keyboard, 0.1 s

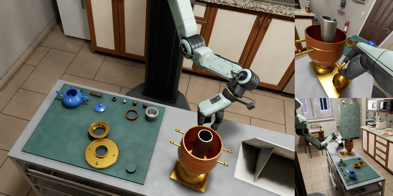R 283 934 604, -2 95 -33, -100 -4 -6, 6, tips 20 39 149, 21 73 150, 8 54 76, -13 52 67. Base. Camera 1093, 3 77 64, 100 -4 0

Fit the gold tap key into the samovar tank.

> index 0 1 0
